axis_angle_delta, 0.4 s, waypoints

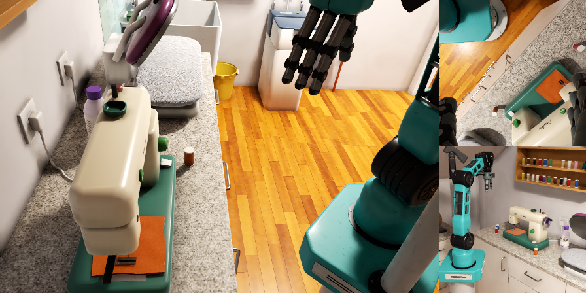R 155 288 477, 0 0 -100, 0 100 0, 106, tips 0 -64 122, 19 62 123, 0 62 123, -19 62 123. Camera -11 715 660, 49 -63 -61, -75 -65 7

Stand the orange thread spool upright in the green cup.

position: 1.4 -0.8 -1.5; gripper: 10.0; thumb: 0.0 0.7 0.0; index: 0.0 -0.7 0.0; middle: 0.0 -0.7 0.0; ring: 0.0 -0.7 0.0
